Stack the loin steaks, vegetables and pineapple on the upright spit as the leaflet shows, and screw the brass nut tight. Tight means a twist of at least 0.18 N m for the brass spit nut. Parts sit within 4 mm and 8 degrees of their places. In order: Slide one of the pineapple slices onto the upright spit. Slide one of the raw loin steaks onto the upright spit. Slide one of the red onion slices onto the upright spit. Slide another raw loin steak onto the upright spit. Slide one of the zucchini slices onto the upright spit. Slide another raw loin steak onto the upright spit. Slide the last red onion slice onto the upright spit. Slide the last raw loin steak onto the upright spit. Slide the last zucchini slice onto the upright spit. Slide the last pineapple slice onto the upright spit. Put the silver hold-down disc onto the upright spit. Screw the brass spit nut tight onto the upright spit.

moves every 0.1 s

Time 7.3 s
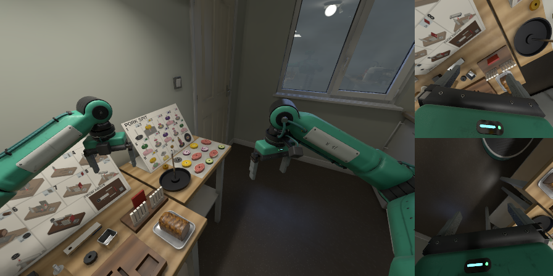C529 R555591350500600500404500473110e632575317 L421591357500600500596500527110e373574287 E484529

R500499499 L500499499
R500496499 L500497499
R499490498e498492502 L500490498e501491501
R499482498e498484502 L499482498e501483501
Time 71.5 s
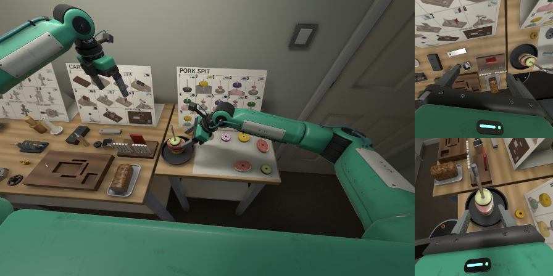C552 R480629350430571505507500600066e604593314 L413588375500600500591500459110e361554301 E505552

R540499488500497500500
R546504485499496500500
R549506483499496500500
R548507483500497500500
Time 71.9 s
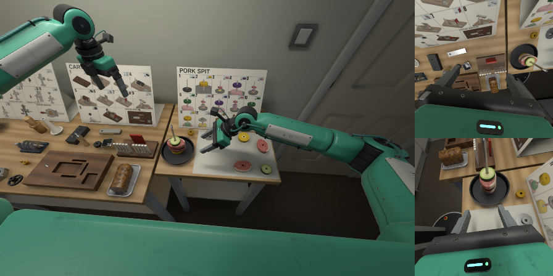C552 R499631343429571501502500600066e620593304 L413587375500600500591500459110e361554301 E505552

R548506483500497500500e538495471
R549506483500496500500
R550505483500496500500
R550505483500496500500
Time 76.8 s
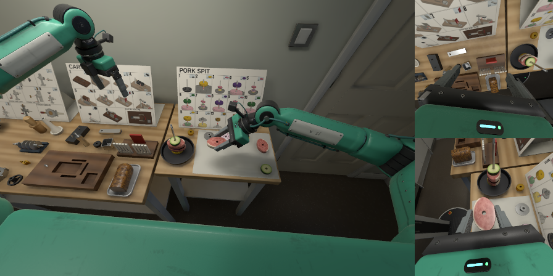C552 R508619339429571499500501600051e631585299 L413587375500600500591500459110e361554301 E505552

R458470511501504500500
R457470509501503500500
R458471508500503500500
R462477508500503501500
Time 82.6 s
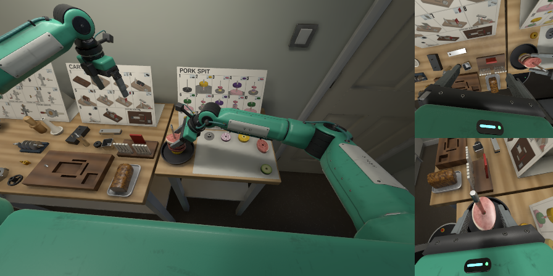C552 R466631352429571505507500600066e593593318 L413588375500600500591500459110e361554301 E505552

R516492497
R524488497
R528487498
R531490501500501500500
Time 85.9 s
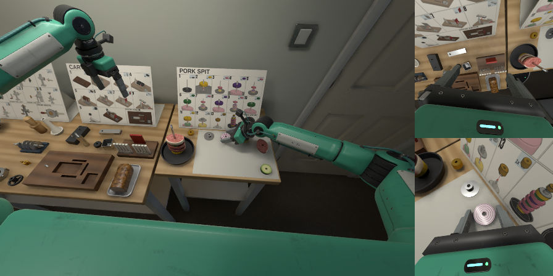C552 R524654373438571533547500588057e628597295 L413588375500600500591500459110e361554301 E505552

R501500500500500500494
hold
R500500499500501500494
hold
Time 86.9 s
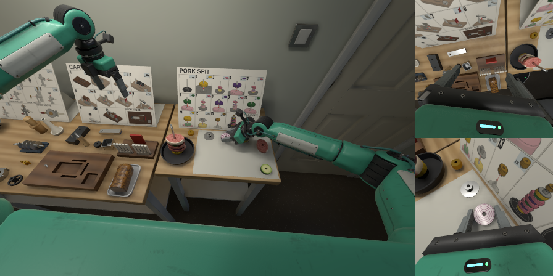C552 R524654374438571533547500588049e628597295 L413588375500600500591500459110e361554301 E505552

R500483499
R499474499
R497471497500499500500
R492470495500497500500
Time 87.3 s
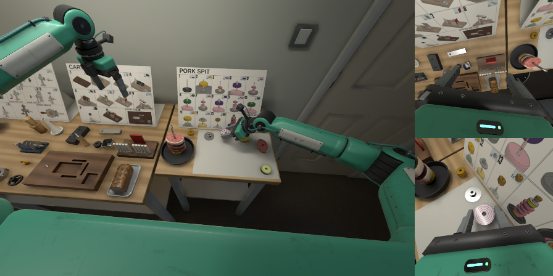C552 R524644373438571533547500588049e630593296 L413588375500600500591500459110e361554301 E505552

R484470492500494500500
R473467489500492500500
R466464486500490500500e485486520
R463463486500489500500
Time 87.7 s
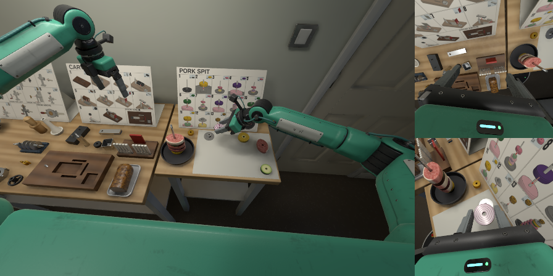C552 R513631369435571526537500593049e626588302 L413588375500600500591500459110e361554301 E505552

R463463486500489500500
R464464486500489500500
R465464485500490501500
R465464485500490501500
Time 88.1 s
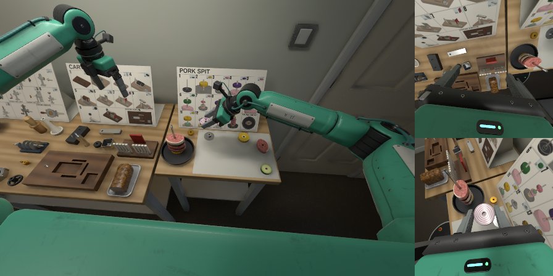C552 R497615363431571515522500598049e617582311 L413588375500600500591500459110e361554301 E505552

R465465485500489500500
R466473486500491500500
R467481487500493500500
R471489488
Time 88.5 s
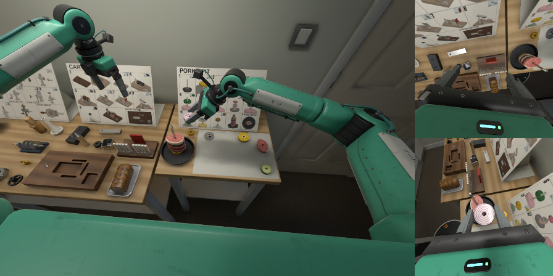C552 R484604358430571506509500600049e605577319 L413588375500600500591500459110e361554301 E505552

R473495489
R474499489
R474501489
R477501490e481497507
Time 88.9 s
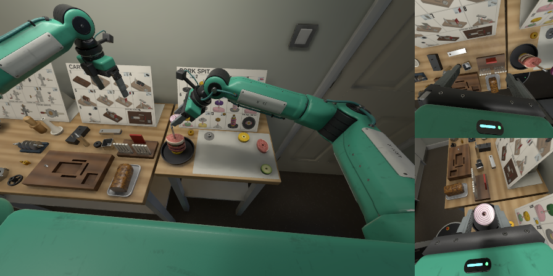C552 R471603354430571505507500600049e596577322 L413588375500600500591500459110e361554301 E505552

R483500493
R492500496
hold
R502499498
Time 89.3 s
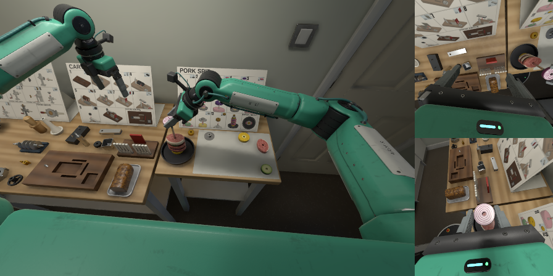C552 R465603352430571505507500600049e593576324 L413588375500600500591500459110e361554301 E505552

hold
hold
R501501498
R502502498
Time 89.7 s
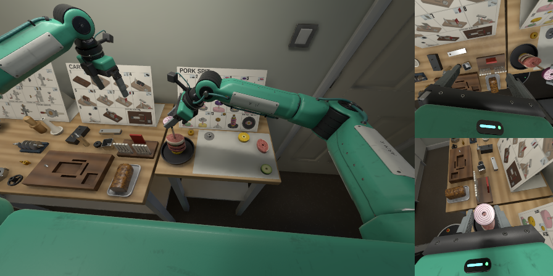C552 R465604352430571505507500600049e593576324 L413588375500600500591500459110e361554301 E505552

R503503498
R504503497
hold
hold
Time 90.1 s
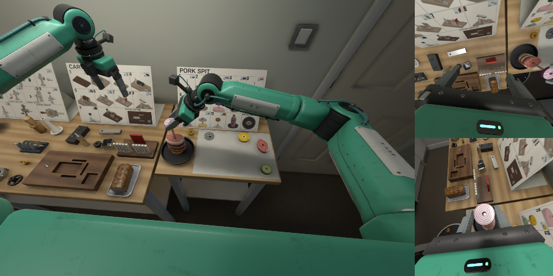C552 R466605351430571505507500600049e594577323 L413588375500600500591500459110e361554301 E505552

hold
R501501498
R501503498
R501505498
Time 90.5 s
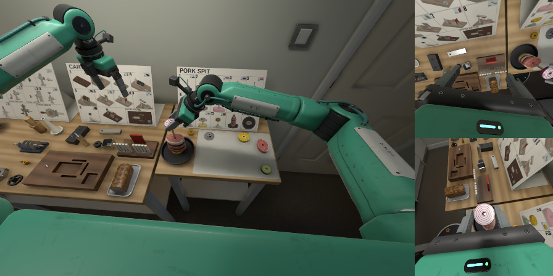C552 R466606351430571505507500600049e594577323 L413588375500600500591500459110e361554301 E505552

R501505499
R501508499
R501510499
hold
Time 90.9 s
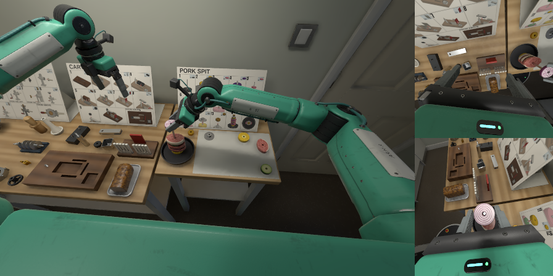C552 R466608351430571505508500600049e594579323 L413588375500600500591500459110e361554301 E505552

hold
hold
hold
R501501498
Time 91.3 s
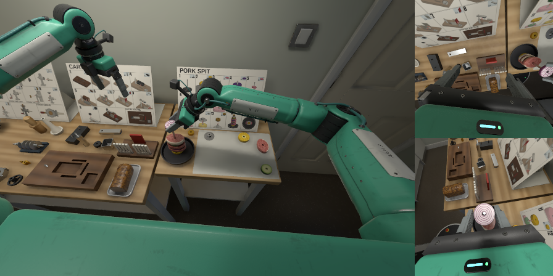C552 R466609351430571505508500600049e594579323 L413587375500600500591500459110e361554301 E505552

R500504498
R501506498500500500504
R501508499
R502515499
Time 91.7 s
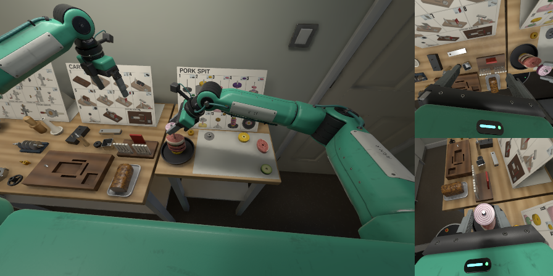C552 R466612351430571505508500600048e594580322 L413588375500600500591500459110e361554301 E505552

R502521499
R501525499
R501526498
R501520498
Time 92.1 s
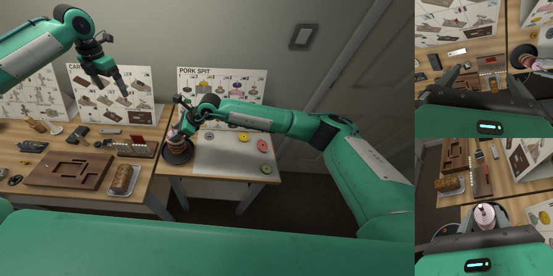C552 R466623351430571505508500600048e593586321 L413588375500600500591500459110e361554301 E505552

R501513498
R502509498
R502507498
hold
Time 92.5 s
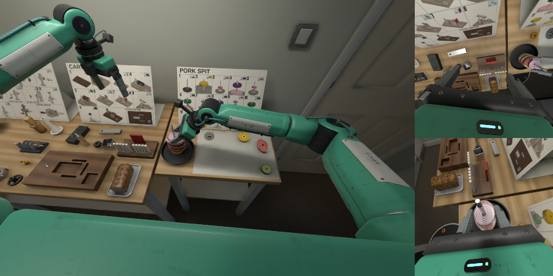C552 R466627351430571505508500600048e593589320 L413588375500600500591500459110e361554301 E505552

R501501498
hold
hold
R501501498500500500517
hold
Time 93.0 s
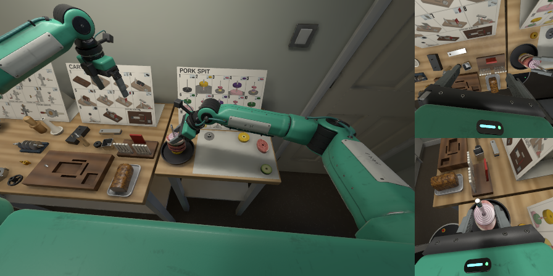C552 R466627351430571505508500600048e593589320 L413588375500600500591500459110e361554301 E505552

hold
hold
R501498499
hold
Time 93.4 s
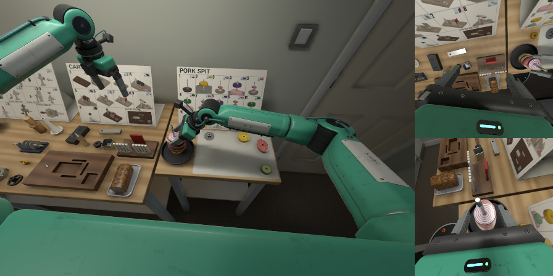C552 R466627351430571505508500600065e593589320 L413588375500600500591500459110e361554301 E505552

hold
hold
R509496498
R517492498
R524488497
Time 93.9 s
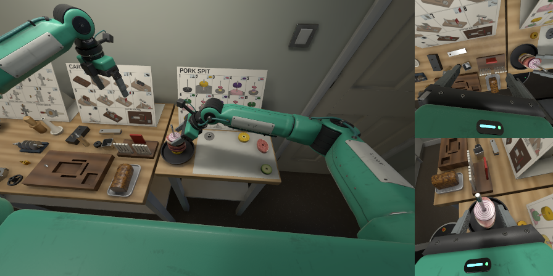C552 R469626351430571505508500600065e597588319 L413588375500600500591500459110e361554301 E505552

R527487497
R528489498500502500500
R529493500500505500500
R533499502500510500500
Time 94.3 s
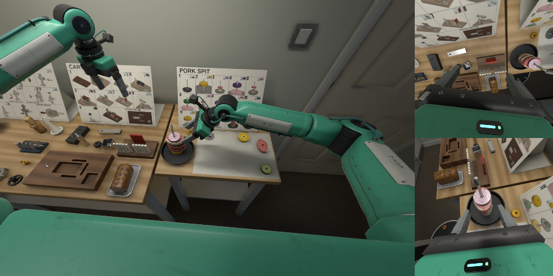C552 R479622351430571507510500599065e607586315 L413587375500600500591500459110e361554301 E505552

R536503503500514501500
R538505503500517501500
R539506503500518500500e529501480
R540507504500518500500e528501479
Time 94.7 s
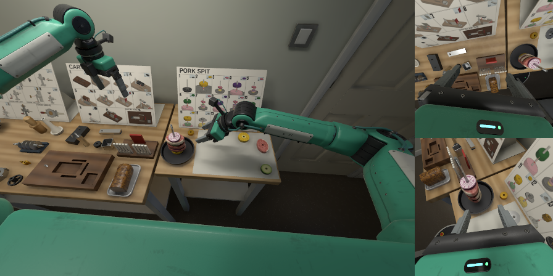C552 R495624352433570522532500595065e621587307 L413587375500600500591500459110e361554301 E505552

R540507505500517500500
R540507505500517500500
R541506504500518500500
R541506503500518500500
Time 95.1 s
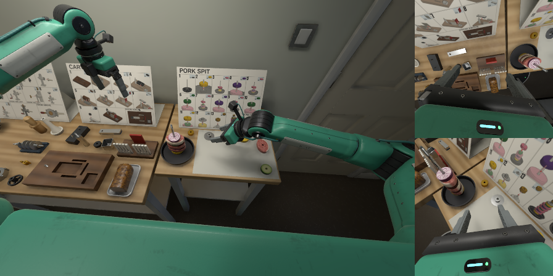C552 R512627355441570539555500583065e632589296 L413588375500600500591500459110e361554301 E505552

R540507503500518500500
R539507503500517500500e516503479
R540506503500517500500e516501479
R541506503500518500500e515501479
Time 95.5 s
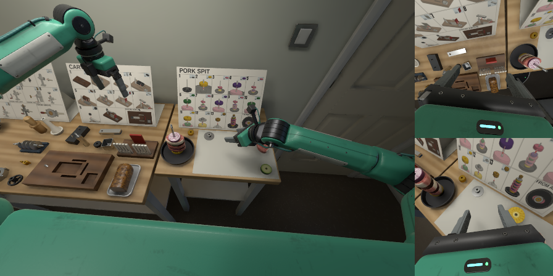C552 R529630356453570553575501566065e640591286 L413587375500600500591500459110e361554301 E505552

R541507502500518500500
R541506502500518500500
R541506503500518499500
R541507503500518499500
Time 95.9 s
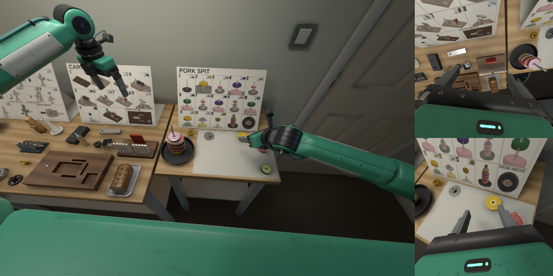C552 R549633358471571565592501540065e646592276 L413587375500600500591500459110e361554301 E505552

R541507503500517500500
R538507503501517500500e508499486
R534508503501516500500
R525511502500511500500
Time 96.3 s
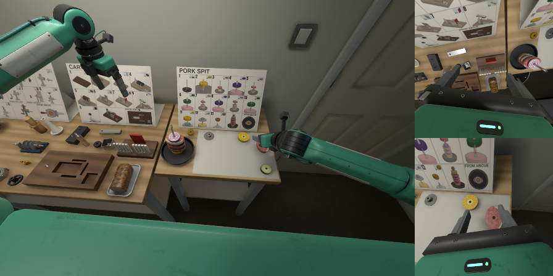C552 R564636360486570570598501519065e649592269 L413587375500600500591500459110e361554301 E505552

R517515500500507499500
R508515499500503499500
R502515498
R500509499
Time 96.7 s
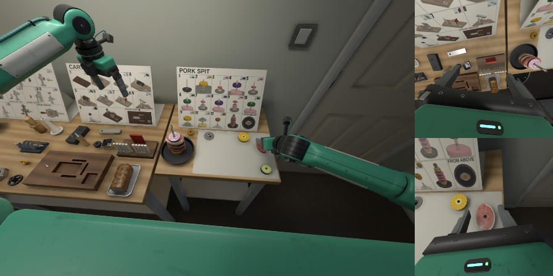C552 R570643360493571570599500510065e649594267 L413587375500600500591500459110e361554301 E505552

hold
hold
hold
R500506499
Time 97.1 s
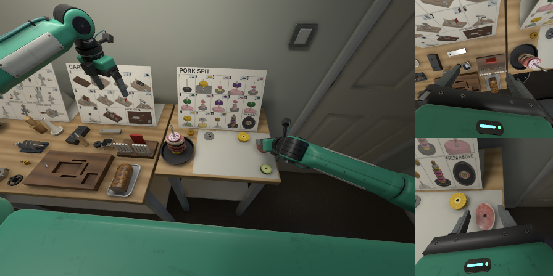C552 R570644360493571570599500510065e649595267 L413587375500600500591500459110e361554301 E505552

R499513500500501501500
R499515500
R500514500
R500513499
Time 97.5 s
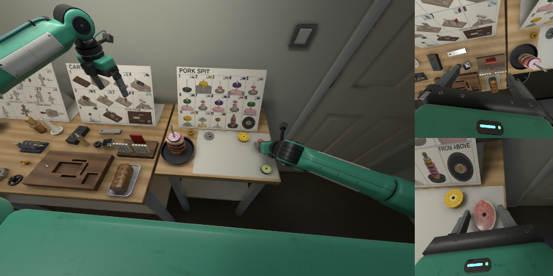C552 R570651360493571570600501509065e648598267 L413587375500600500591500459110e361554301 E505552

R500511498e498503501
R500506499e499501502
Re499500502
hold
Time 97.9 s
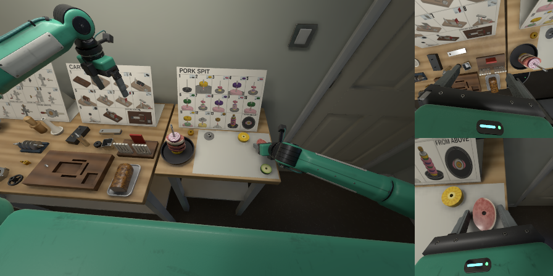C552 R570653360493571571600501509065e647599267 L413587375500600500591500459110e361554301 E505552

R500501499500500500494
hold
R500501499500500500494
hold
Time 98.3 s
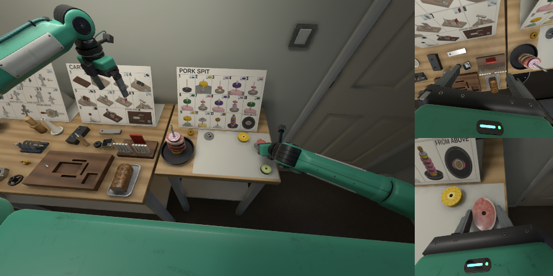C552 R570653360494570571600500509055e647599267 L413588375500600500591500459110e361554301 E505552

R500501499500499501494
hold
hold
R500501500499500500494
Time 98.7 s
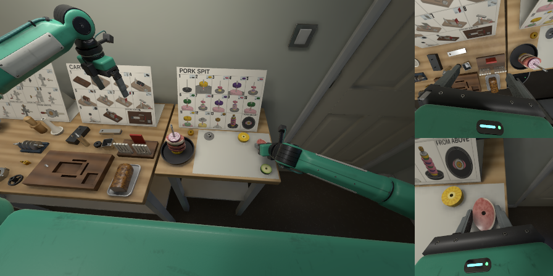C552 R570653360493570571600500510052e647599267 L413588375500600500591500459110e361554301 E505552

hold
hold
R500493499
R500484499500500501504
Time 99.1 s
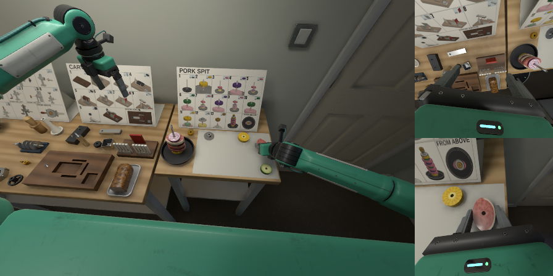C552 R570652360493571570600501510051e647598267 L413588375500600500591500459110e361554301 E505552

R499475499
R497471498
R491473498500496499500
R483477499500492500500
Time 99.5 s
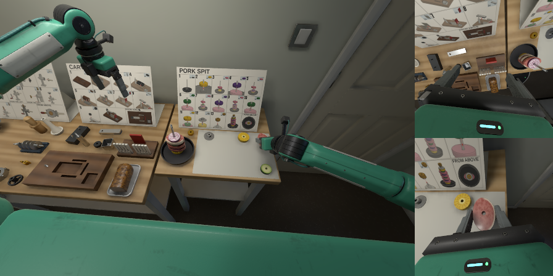C552 R567641360490571570599500514051e649595268 L413587375500600500591500459110e361554301 E505552

R475481499500488500500e498492513
R468482498501484500500e496492516
R463482496500483500500e494494518
R463481496500483500500e492494519
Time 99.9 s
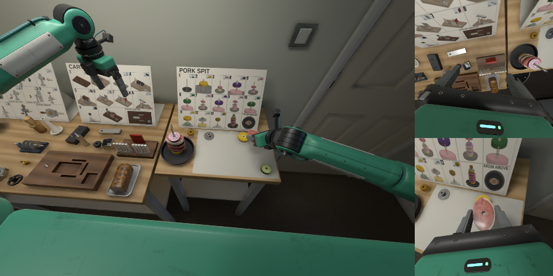C552 R553633359475571566593500535051e647592274 L413587375500600500591500459110e361554301 E505552

R463482496500482500500
R464483496500482501500
R464483497500483501500
R463482497500483500500
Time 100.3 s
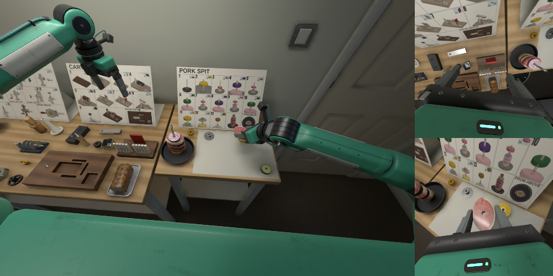C552 R537626358458570557581500559051e643589282 L413587375500600500591500459110e361554301 E505552

R463481496500483500500e486490525
R463481496500483500500e486488525
R464481496500483500500e484489525
R464482495500482500500e483490524
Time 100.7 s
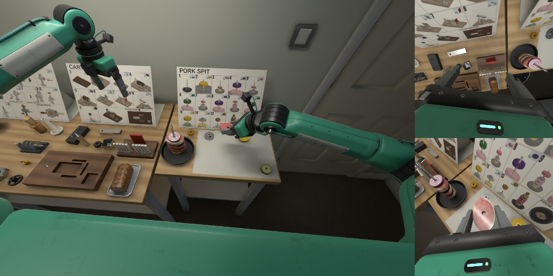C552 R521618357445571545563500578051e637585293 L413588375500600500591500459110e361554301 E505552

R465482495500482501500e481489524
R465481495500483501500
R465481495501483500500
R465481495501483500500
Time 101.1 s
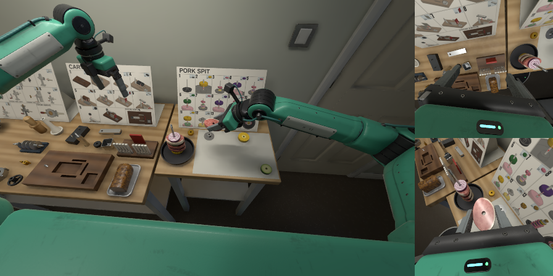C552 R507611356436570531544500590051e628580303 L413587375500600500591500459110e361554301 E505552

R465481495500483500500
R465481494500483500500
R466483494500483501500
R468486494500484501500
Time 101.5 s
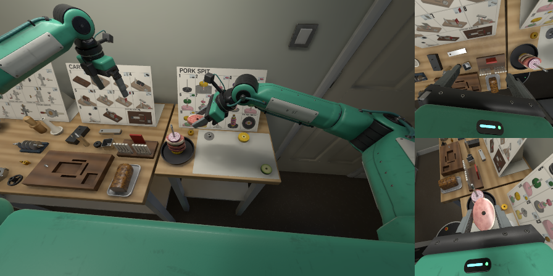C552 R490603353430570511516500599051e616578313 L413587375500600500591500459110e361554301 E505552

R472489496500489500500
R475493497501494500500
R475496496
R474499496e476497511
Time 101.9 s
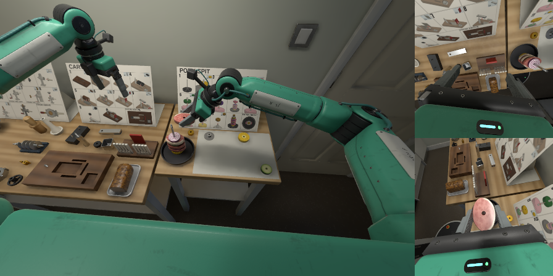C552 R478601352429570506508500600051e605577319 L413587375500600500591500459110e361554301 E505552

R475501496500500500500
R477502497
R483502498
R488501498
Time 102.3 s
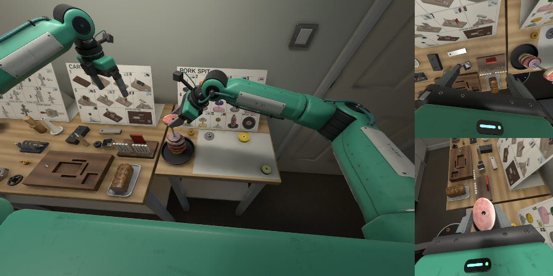C552 R469602352429571505507500600051e597576322 L413588375500600500591500459110e361554301 E505552

R492500498
R493500498
hold
hold
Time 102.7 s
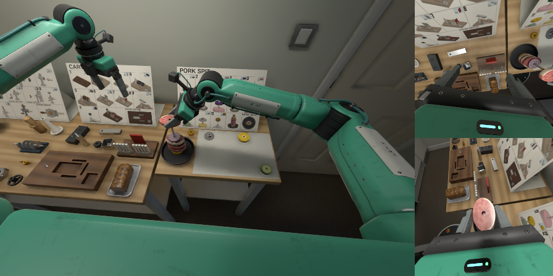C552 R466603351429570505508500600051e594576323 L413588375500600500591500459110e361554301 E505552

R501499498
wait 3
R501501499
R501503499
R501505499
